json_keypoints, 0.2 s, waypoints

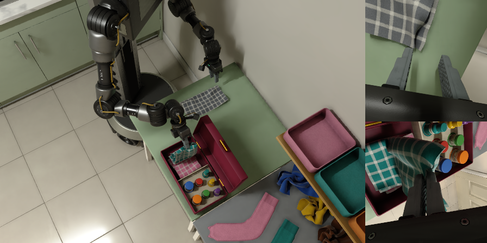R 518 -398 188, 49 -30 -82, 70 -44 57, 4. L 457 67 62, 26 -16 -95, -81 49 -31, 36. Base. Camera 714 -936 1753, -16 37 -91, 89 46 3
{"right": {"points": [459.3, -361.9, 286.8, 509.3, -392.5, 181.5, 525.9, -402.8, 195.1]}, "left": {"points": [425.6, 86.3, 176.4, 434.5, 80.8, 53.6, 480.3, 52.9, 71.1]}, "base": [0.0, 0.0, 0.000]}

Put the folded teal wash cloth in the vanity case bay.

{"right": {"points": [490.4, -381.7, 262.5, 536.1, -409.4, 154.5, 552.0, -419.3, 166.0]}, "left": {"points": [425.9, 86.1, 176.2, 434.8, 80.6, 53.4, 480.6, 52.8, 70.9]}}
